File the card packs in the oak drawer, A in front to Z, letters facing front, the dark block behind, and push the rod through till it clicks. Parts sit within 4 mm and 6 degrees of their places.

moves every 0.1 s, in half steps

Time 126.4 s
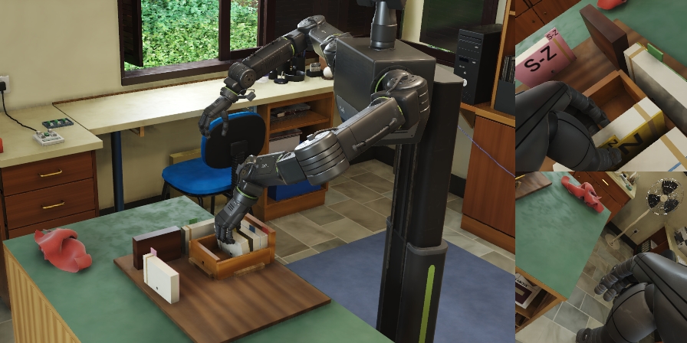C523 R473687779500600500413500451042t513512605i517566606m503567605r490567602l477569592e551616828 L490714661510593535582473550019t513479605i519447606m503447605r490449603l477450592e541636599

R504504475500488500500 L502504499t500491498i499506498m500501500r500502499
R503508448500476500500 Lt499500500i500499500m500499500r500499500l500499500
R502514411500458500500 L498500497t500501500
R499518381500442500500 L498494497t500499500
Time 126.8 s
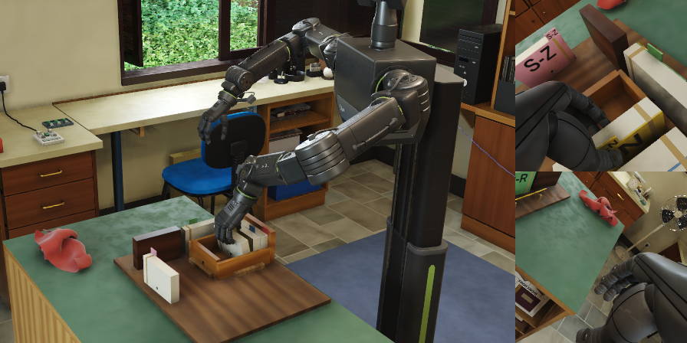C523 R473689769500600500423500437042t513512605i517566606m503567605r490567602l477569592e547618827 L489714661510593535582472550023t513481605i518445606m503446605r490448603l477449592e541636599

R499520360500432500500 L497482495t500500499i500499500m500499500r500499500l500499500
R499522349500426500500 L497470495496500505500l500499500e497474495
R501522345500426500500 L501452493488500519500t500505499i500492499m500494500r500493500l500493500e498466492
R501522345500424500500e386548422 L506440487477502529500t500503500i500495500m500496500
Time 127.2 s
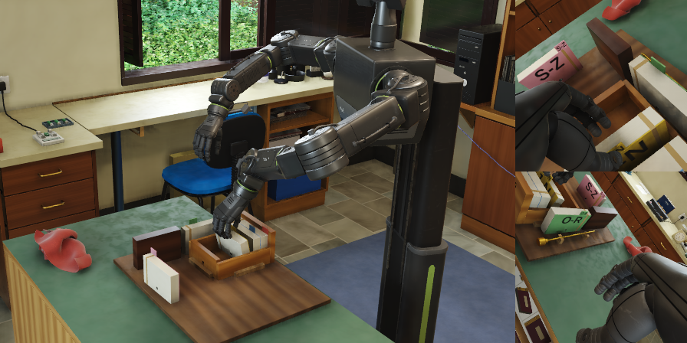C523 R472693743501600500457501410042t513512605i517566606m503567605r490567602l477569592e529627820 L488708660505595531584479551029t512483604i518441605m503442605r490443603l477445592e541633598

R501520345498424501500e387544408 L523438455477510529500t500506500i500492500m500492500r500490499l500490500
R501522345498424501500e390542392 L540448417480518521500t500505500i499493500m500492500r500491499l500489500
R503522344498424501500e399544380 L557460382483524510500i499495500l500490499
R502522342501424502500e406540363 L566468366485528502500
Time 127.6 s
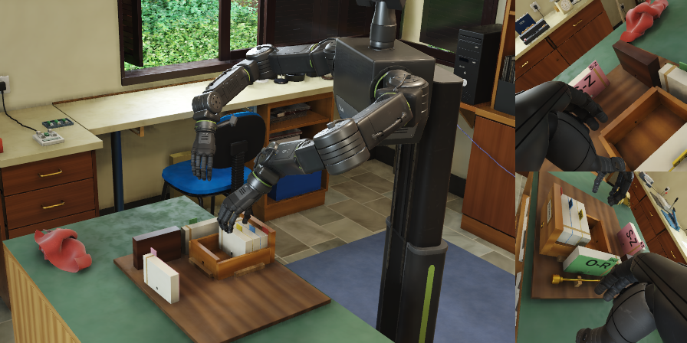C523 R472697716501600500502500400042t513512605i517566606m503567605r490567602l477569592e510635802 L494699646495598519590496543042t512488604i518434606m503434605r490433602l477432592e550626589

R501520345499424503500e416538348 L569470359486530499500
R501522348499426503500e429532335 L570472361487530498500t500500501
R501520357498430501500 L570472361487530498500e679480451
R502518370498436501500 L570472361487530498500e680494469
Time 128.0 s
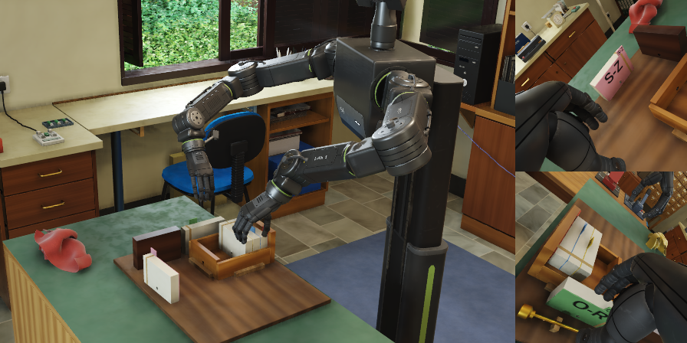C523 R471700690501600500545500411042t513512605i517566606m503567605r490567602l477569592e497642774 L506694620499599512597498526042t512489605i518433606m503434605r490433602l477431591e577620576

R503514400499450503500 L570472361487530498500e678506489
R503510429499464503500 L568470365487530501500
R502506462 L565472371487530501500
L558474384488528502500
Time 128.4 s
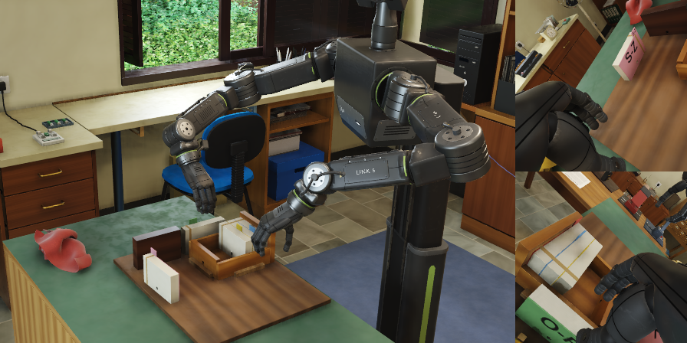C523 R471702677500600500563500422042t513512605i517566606m503567605r490567602l477569592e495644754 L518689596500600505600499508042t512488605i518433606m503434605r490433602l477431591e607621576

L547480409489522501500
L532486436492516502500
R501502502500500500500 L519494464
R501502502
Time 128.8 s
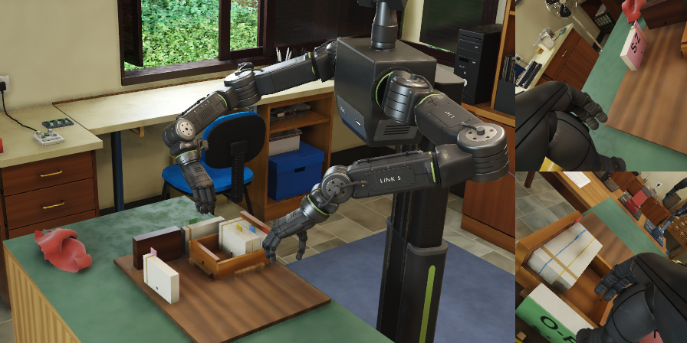C523 R471702677500600500563500422042t513512605i517566606m503567605r490567602l477569592e495644754 L523686585499600501600501500042t512488605i518433606m503434605r490433602l477431591e618622578

hold
hold
hold
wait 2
R501498502
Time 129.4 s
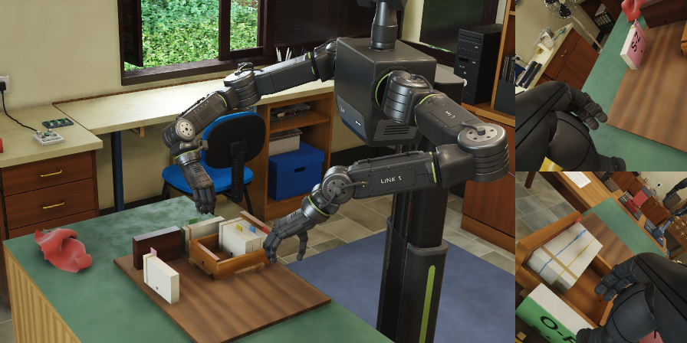C523 R471702677500600500563500422042t513512605i517566606m503567605r490567602l477569592e495644754 L523686584499600501600501499042t512488605i518433606m503434605r490433602l477431591e618622579

R500496504 L501500506
R500494504
hold
hold
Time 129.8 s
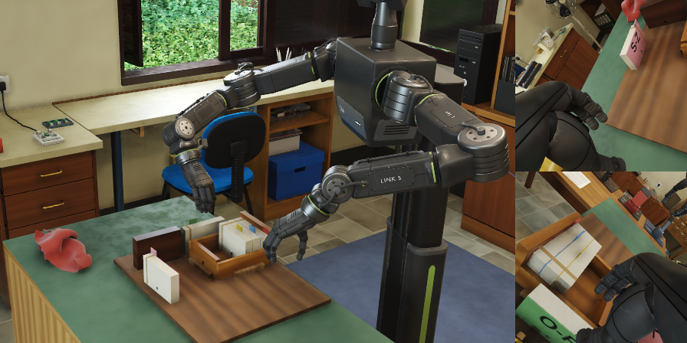C523 R471701678500600500563500422042t513512605i517566606m503567605r490567602l477569592e494643754 L523686585499600500600501500042t512488605i518433606m503434605r490433602l477431591e618622578

hold
R502522503
R502542503t500503500i500498500m500497500r500498500l500498500
R502558503t500506500i500496500m500499500
R502562503t500503500m500498500r500498500
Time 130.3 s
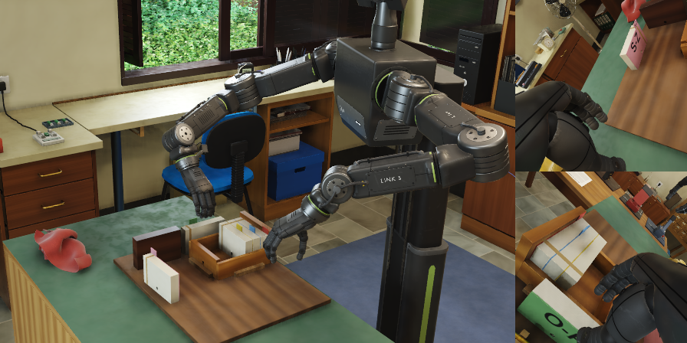C523 R471707678500600500563500422038t513514605i517564606m503565605r490566602l477567592e495646753 L523686585499600501600501500042t512488605i518433606m503434605r490433602l477431591e618622579

R502558503t500503500r500497500l500497500
R504548502t500509499i500495499m500496500
R501530502t500501500i500500499m500498500
Ri500501500
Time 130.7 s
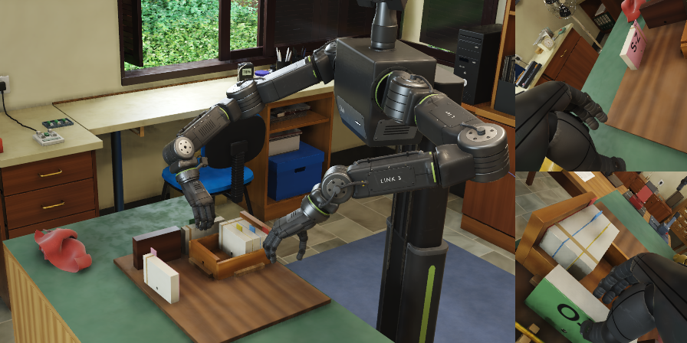C523 R471715678501600500563500422028t513521604i517560605m503562605r490563602l477564592e497651750 L523686585499600501600501499042t512488605i518433606m503434605r490433602l477431591e618622579

hold
Rt500502500i500498500m500497500r500497500l500498500
Rt500505500i500495500m500495500r500495500l500495500
Ri500495500m500495500r500495500
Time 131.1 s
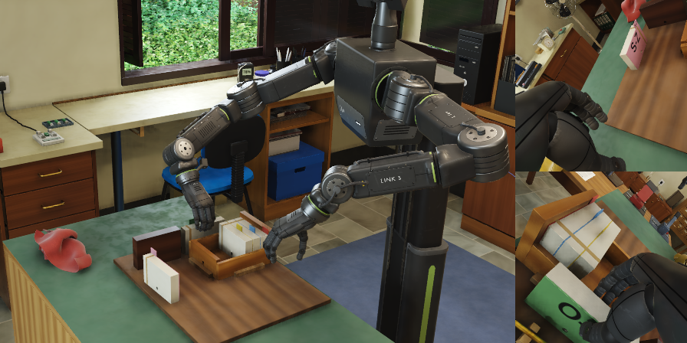C523 R471716678500600500563500422027t513520605i517560605m503560605r490560602l477562592e497651750 L523686585499600501600501499042t512488605i518433606m503434605r490433602l477431591e618622579

Rt500505500i500495500m500495500r500495500l500495500
Rt500504500i500495500m500495500r500495500l500495500
Rt500499500i500499500m500495500r500495500l500495500
R502502503t500505498i500497499m500499499r500495500l500495500
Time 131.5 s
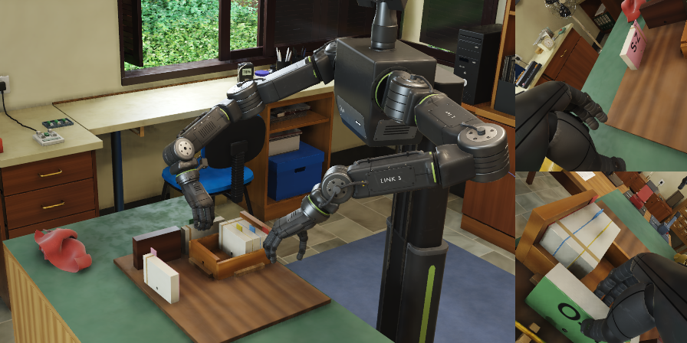C523 R471715678500600500563500422021t513521605i517556606m503555606r490554602l477556592e497651750 L523686585499600501600501499042t512488605i518433606m503434605r490433602l477431591e618622579

Rt501513496i500495498m500499498r500498499
Rt501520494i500492498m500498499r500498499
Ri500491497m500497499r500497499
Rm501496499r500498499
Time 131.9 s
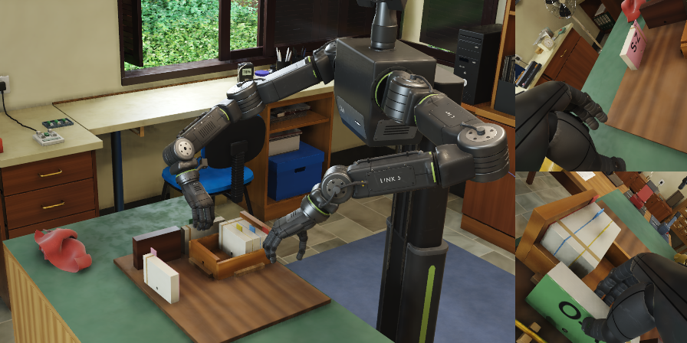C523 R471716678500600500563500422019t513524604i518556605m503555605r489554602l477552592e497651750 L523686585499600501600501499042t512488605i518433606m503434605r490433602l477431591e618622578

Ri500490497r500497499
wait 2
R501476502
R501446502e487466517
R501406502e478448526
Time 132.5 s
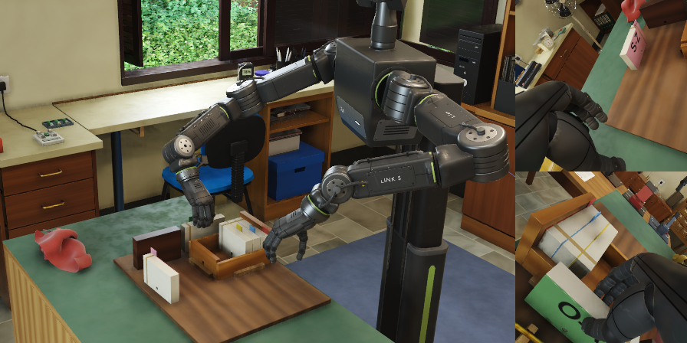C523 R471712678500600500563500422019t513524604i518555605m504555605r489554602l477552592e497649751 L523686585499600501600501499042t512488605i518433606m503434605r490433602l477431591e618622579

R504382502500502500500e477436532
R506376499500512500500e478436533
R511390491501526497500
R517426481502550496500
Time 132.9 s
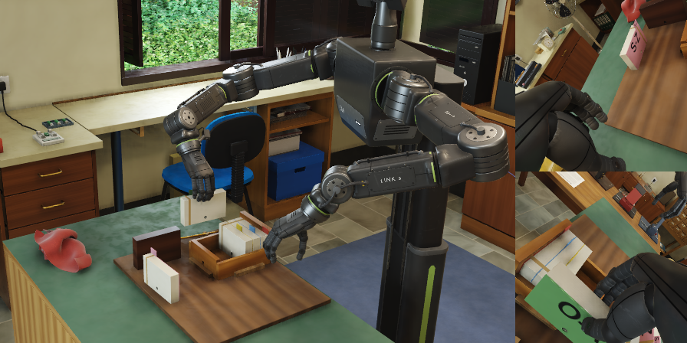C523 R472692677500600501558501418019t513524604i518555605m504555605r489554602l477552592e493639757 L523686585499600501600501499042t512488605i518433606m503434605r490433602l477431591e618622579

R524460473504572495500
R528486468505586493500
R530496467502594492500
R530502464501596493500e494468506
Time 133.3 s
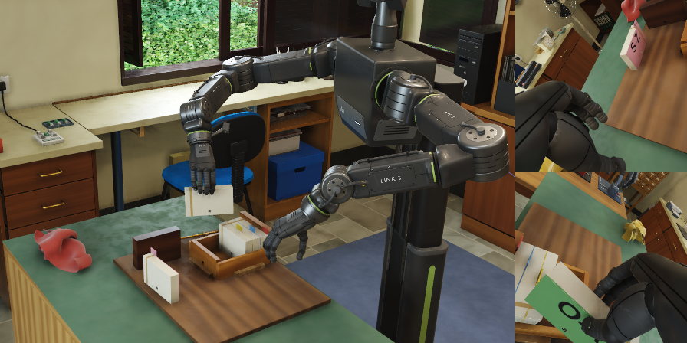C523 R476687671504600503514503401019t513524604i518555605m504555605r489554602l477552592e493635762 L523686585499600501600501499042t512488605i518433606m503434605r490433602l477431591e618622579

R532502463501596493500
R534502462500596491500
R532502463498596492500
R530504467496594493500
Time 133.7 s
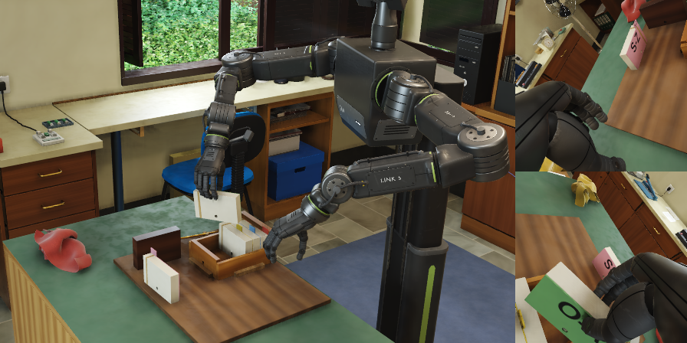C523 R481687665510599500458505409019t513524604i518555605m504555605r489554602l477552592e492631760 L523686585499600501600501499042t512488605i518433606m503434605r490433602l477431591e618622578

R528508468495588496500
R520530479497564495500
R514552488498540497500
R507564496
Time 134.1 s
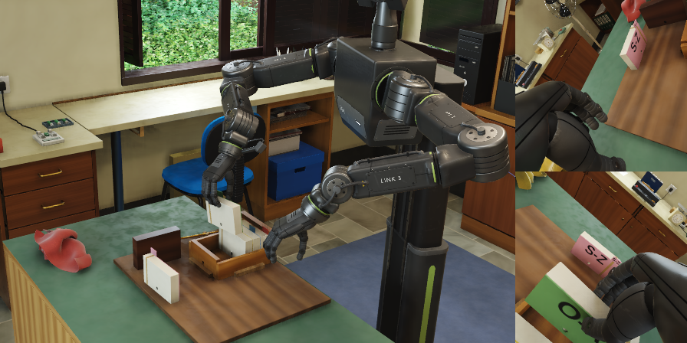C523 R485691660512599494425505435019t513524604i518555605m504555605r489554602l477552592e493638754 L523686585499600501600501499042t512488605i518433606m503434605r490433602l477431591e618622578

R503558501
R502538503e503512494
hold
R502506503
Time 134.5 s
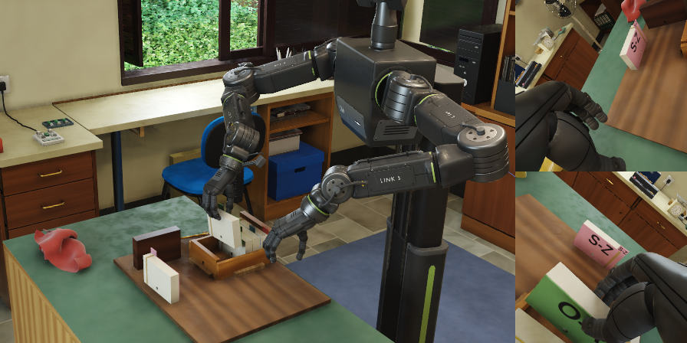C523 R485699660512599494423505437019t513524604i518555605m504555605r489554602l477552592e494642752 L523686585499600501600501499042t512488605i518433606m503434605r490433602l477431591e618622578

hold
hold
R502512503498498501500m499496499r501496499
R503522505497496499500
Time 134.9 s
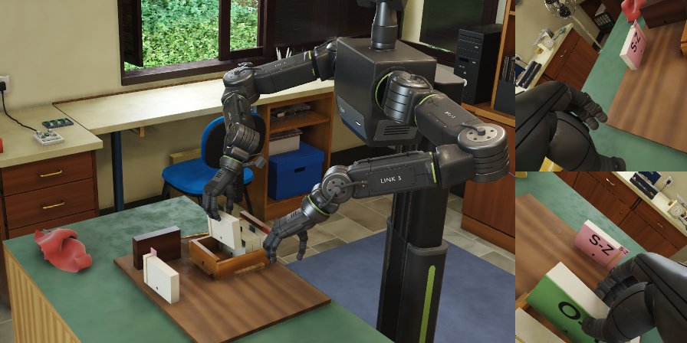C523 R485700659512599493423505436019t513524604i518555605m503555605r489554602l477552592e494642753 L523686585499600501600501499042t512488605i518433606m503434605r490433602l477431591e618623579

R504526507
R501520511
R500514509501500502500
R499512507505500504500
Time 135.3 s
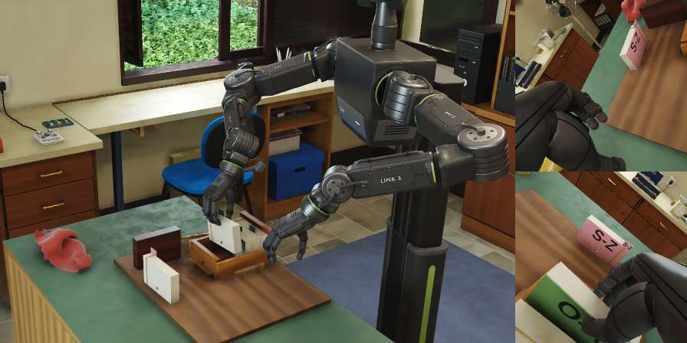C523 R485704661512599493424505435019t513524604i518555605m503555605r490553602l477552592e495644754 L523686585499600501600501499042t512488605i518433606m503434605r490433602l477431591e618623579

R503512501510500506500
R503514494515500505500
R503522489517500502500
R504528486519498496500
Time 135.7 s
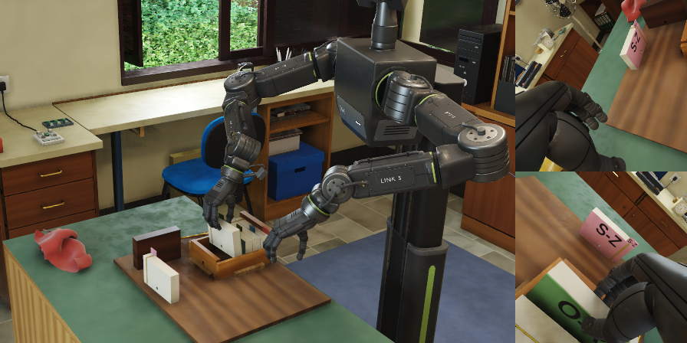C523 R485707659510599502424509436019t513524604i518555605m503555605r490553602l477552592e495644749 L523686585499600501600501500042t512488605i518433606m503434605r490433602l477431591e618623579

R500532488519500489500
R497532490519500485500
R497528495517500481500
R500524500513500483500e504494466
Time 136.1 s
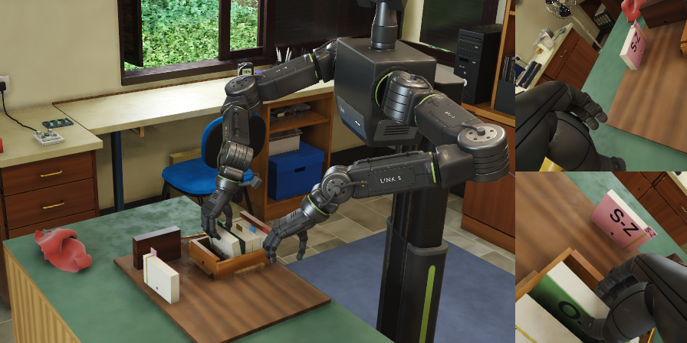C523 R485712658520597513426523437019t513524604i518555605m503555605r490553602l477552592e496645742 L523686585499600500600501499042t512488605i518433606m503434605r490433602l477431591e618623578

R504516502509500488500
R505510504
R504504502
hold
hold
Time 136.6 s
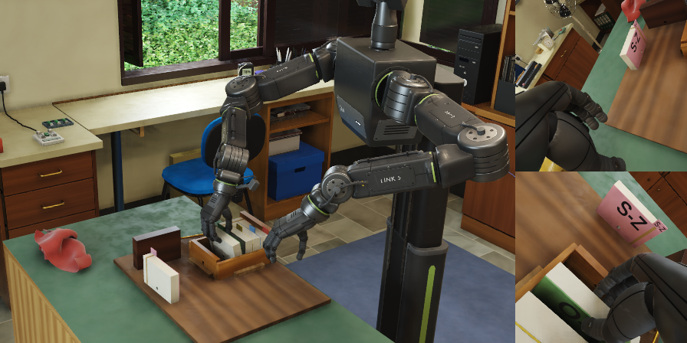C523 R485714658523596516427528438019t513523604i518555605m503555605r490553602l477552592e496645739 L523686585499600501600501499042t512488605i518433606m503434605r490433602l477431591e618622578

R501504502t501513496i499493498m501497499r501497499
Rt500505499i500498500m500499500r500499500
R500500500t500499500i500501500m500501500r500501500l500501500
R497494499t500499500i500502500m500502500r500502500l500502500 L499502505
R497484499498500501500t500499500i500502500m500502500r500502500l500503500 L482506513499496498500
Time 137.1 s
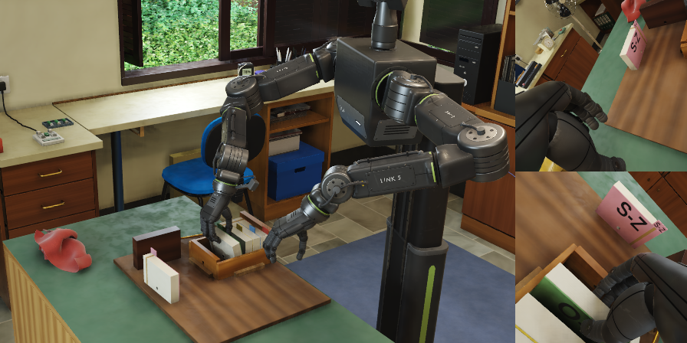C523 R485713658523596516427528438023t513521605i518557605m503556605r490555602l477554592e496645739 L523686585499600500600501500042t512488605i518433606m503434605r490433602l477431591e618622578

R496470500496500505500t500501500i500499500m499500500r499500500l500501500 L460510523499490498500
R497454502488500516500t500498500i500502500m500503500r500503500l500503500 L430516538500482500500
R497444511481500527500r500505500l500506500 L404522550500476500500
R496444546479502528500t500492500i500509500m501508500r500510500l500511500 L385526561498470501500
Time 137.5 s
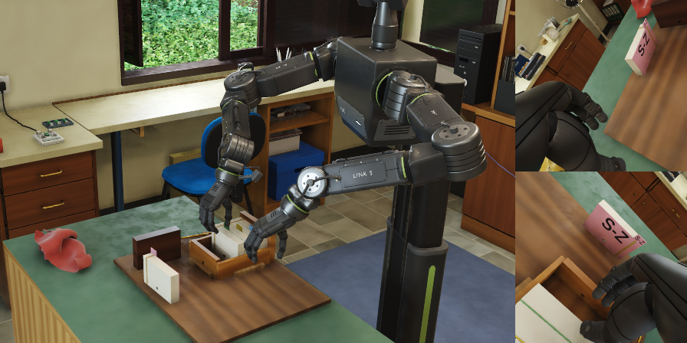C523 R484705658513599508425515436027t513519605i518559605m503559605r490559602l477559592e495642742 L510689591501600501599499510042t512488605i518433606m503434605r490433602l477431591e605621575

R494452586482504524500t500492500m500508500r500509500l500511500e485474607 L375526567498468501500
R491464625489506513500m500506500e492470631 L371526569499468503500
R489476647495506507500e504470645 L369526570499468503500
R488480657498506501500e518468649 L371528569499466503500
